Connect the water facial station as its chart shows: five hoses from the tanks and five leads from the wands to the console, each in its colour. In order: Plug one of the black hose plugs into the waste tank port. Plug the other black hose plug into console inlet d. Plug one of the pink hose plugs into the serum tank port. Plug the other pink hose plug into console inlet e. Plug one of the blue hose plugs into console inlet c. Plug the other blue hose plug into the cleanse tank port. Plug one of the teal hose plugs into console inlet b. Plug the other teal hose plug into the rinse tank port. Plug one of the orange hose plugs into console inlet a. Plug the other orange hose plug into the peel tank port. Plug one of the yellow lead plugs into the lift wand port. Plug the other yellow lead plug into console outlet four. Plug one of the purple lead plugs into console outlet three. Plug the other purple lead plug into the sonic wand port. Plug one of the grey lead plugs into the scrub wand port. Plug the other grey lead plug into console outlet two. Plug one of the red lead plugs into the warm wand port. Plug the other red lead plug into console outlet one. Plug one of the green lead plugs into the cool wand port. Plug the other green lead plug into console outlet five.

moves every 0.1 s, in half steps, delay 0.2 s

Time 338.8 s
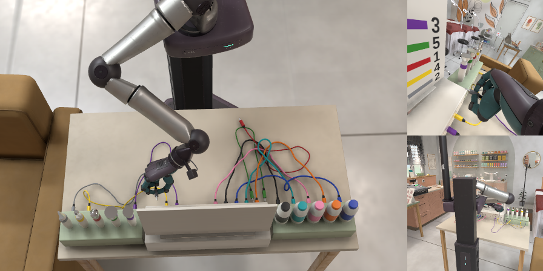C564 R456910398485591461403479490000t518535606i519555608m507545563r490543556l478541551e422845471

hold
hold
hold
hold
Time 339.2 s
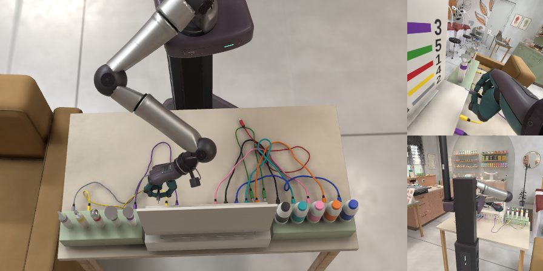C564 R457910396481591462402479499000t518535606i519555608m507545563r490543556l478541551e426843465

hold
R499498502
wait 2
Re502492494
Re501476485
hold
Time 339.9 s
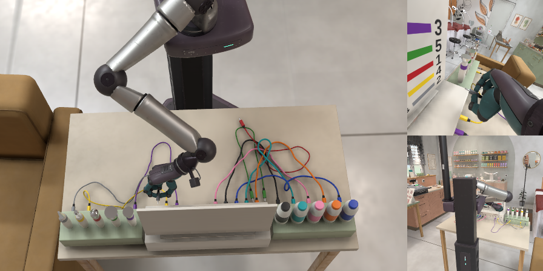C564 R457910396481591462402479499000t518535606i519555608m507545563r490543556l478541551e426843465

hold
hold
hold
B499504500
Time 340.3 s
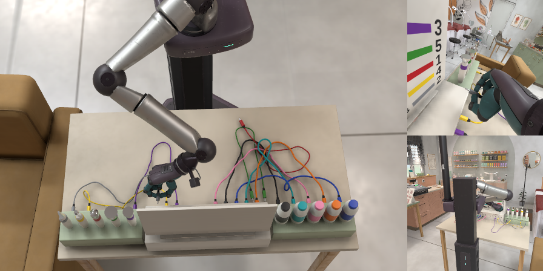C564 R457910396481591462402479499000t518535606i519555608m507545563r490543556l478541551e426840463

B496515500
B492529500
R507496505499500502500 B488541500
B487545500
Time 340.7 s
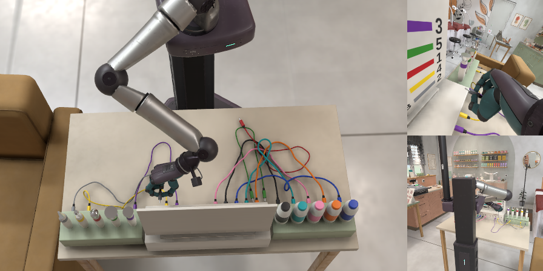C564 R460910397481591463402479499000t518535606i519555608m507545563r490543556l478541551e428840464

B488541500
B492530500
B496513500
hold
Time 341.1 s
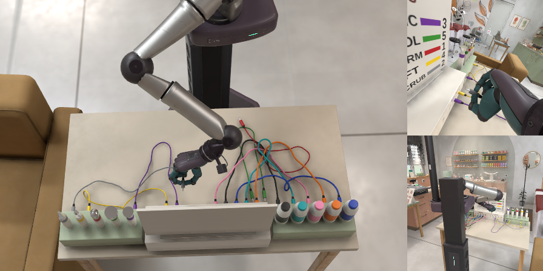C564 R478909407480590462402478499000t518535606i519555608m507545563r490543556l478541551e445840473

hold
hold
hold
hold
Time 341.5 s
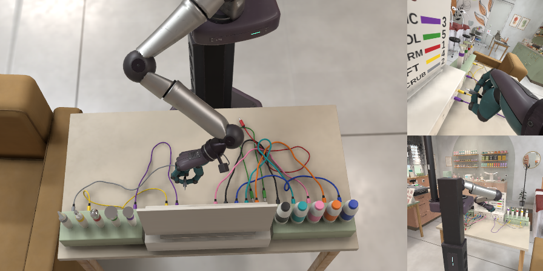C564 R478910407480591462402478499000t518535606i519555608m507545563r490543556l478541551e447840475

hold
hold
hold
Re503478486
Rt502515492i504484488e506454472
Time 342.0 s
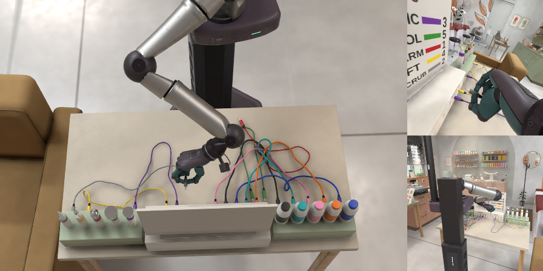C564 R479910408480591462402478499000t518535606i519555608m507545563r490543556l478541551e447840475

Re511436462
Re517430457
R501508503e520438461
R501528503e525466466
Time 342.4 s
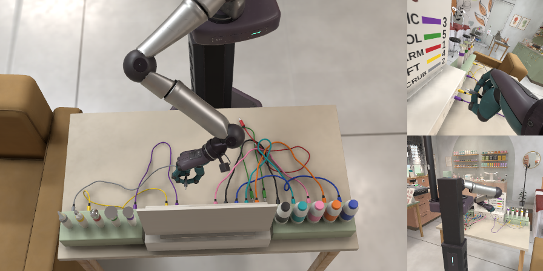C564 R479910408480590462402478499000t518535606i519555608m507545563r490543556l478541551e448834471

R501556504e524506479
R501588504e528544487
R499604502e532566492
R501604498
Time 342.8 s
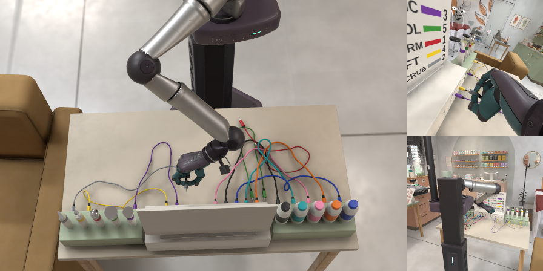C564 R479916408480590462402478499000t519535606i519555608m507545563r490543556l478541551e452827466

R499588496
R499570496e536528483
R499546496e530510481
R499524496e523500483
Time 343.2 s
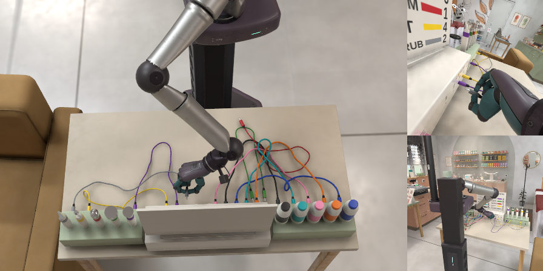C564 R479933407480591462402478499000t519535606i519555608m507545563r490543556l478541551e458838464

R500508500
hold
hold
hold
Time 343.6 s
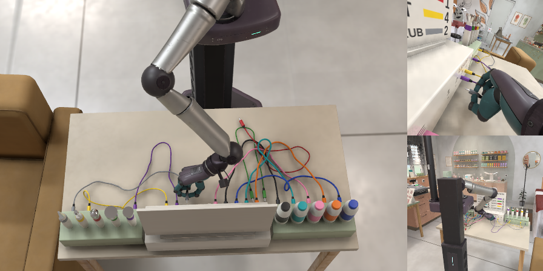C564 R479938406480590462402478499000t519535606i519555608m507545563r490543556l478541551e462839462

R501498492504502499500
R502496482510502501500
R504496478513502500500
R503496480513500500500
R503496484511500500500
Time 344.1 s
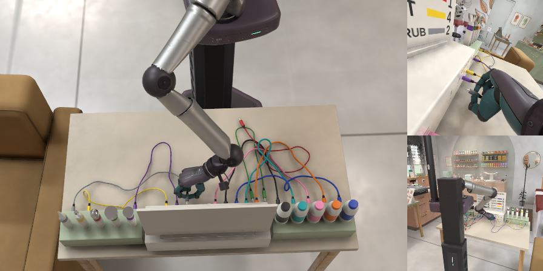C564 R479938404480592466402478499000t519535606i519555608m507545563r490543556l478541551e462839461

R502496488
R501498492504500499500
R500498494
R501498492
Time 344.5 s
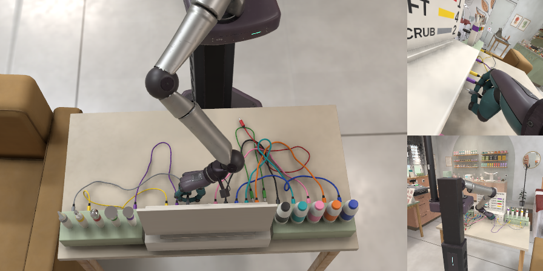C564 R480937402480594471402478498000t519535606i519555608m507545563r490543556l478541551e465838459

R500498489
R500498489
R499496491
hold
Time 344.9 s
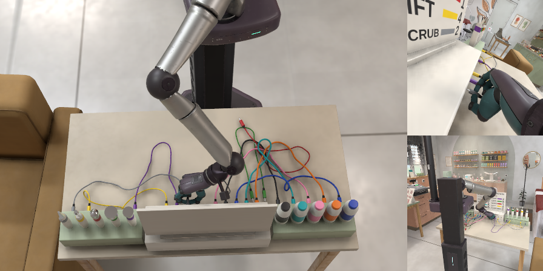C564 R479937400480594472402478497000t519535606i519555608m507545563r490543556l478541551e465838459

hold
hold
hold
hold
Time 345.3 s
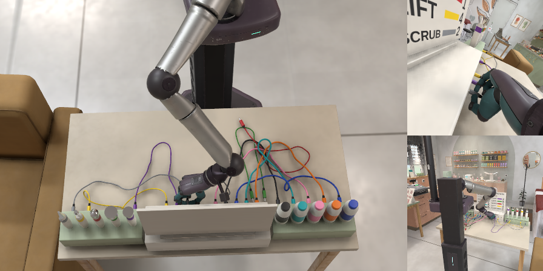C564 R479937399480594472402478497000t518535606i519555608m507545563r490543556l478541551e466838458

R500496506
R500496513
R500498519
R499498521
R499498515
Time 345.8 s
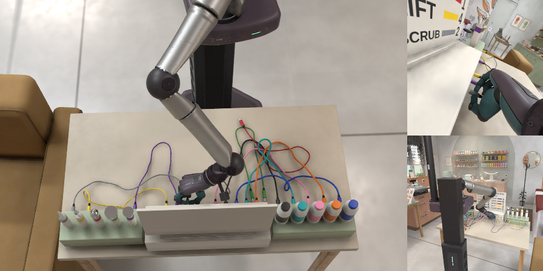C564 R479937400480594472402478497000t518535606i519555608m507545563r490543556l478541551e466837459

hold
R501500504
hold
hold
Rt501515492i504484487
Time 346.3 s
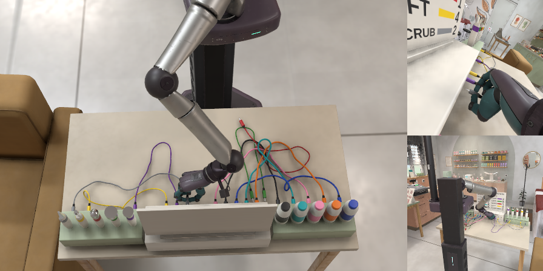C564 R479937402480594472402478497000t519535606i519555608m507545563r490543556l478541551e464837459

hold
R501498498506504500500
R501498496510506501500
R503498492510506501500
R503498492
R501496490
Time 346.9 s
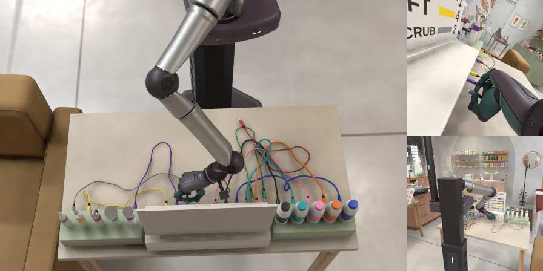C564 R479937402479594475402478498000t518535606i519555608m507545563r490543556l478541551e465837459

R501498490
R500498489
R501498492
hold
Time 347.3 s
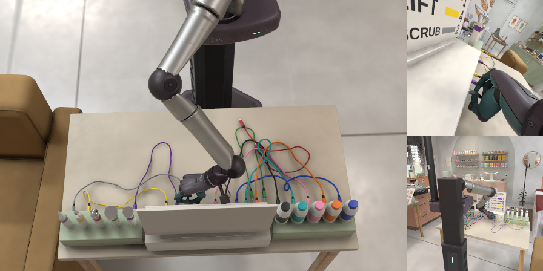C564 R480937400478595477403478499000t518535606i519555608m507545563r490543556l478541551e467838458

R499496496
hold
hold
R500498494
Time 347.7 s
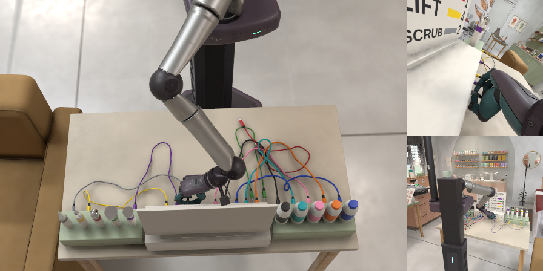C564 R480937399478595478403478499000t518535606i519555608m507545563r490543556l478541551e468838457

R499498491
R500498489
R500496487
R503496486
